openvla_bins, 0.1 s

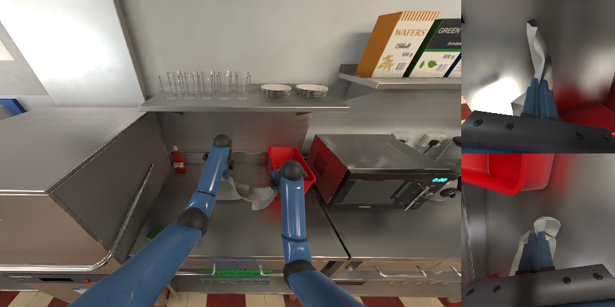R 211 158 735, 0 44 90, 37 84 -40, 2. L -24 116 790, 4 72 69, 31 -67 67, 3. Camera 774, 0 -82 -58

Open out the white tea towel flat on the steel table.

128 128 128 128 128 128 7 128 128 128 128 128 128 13
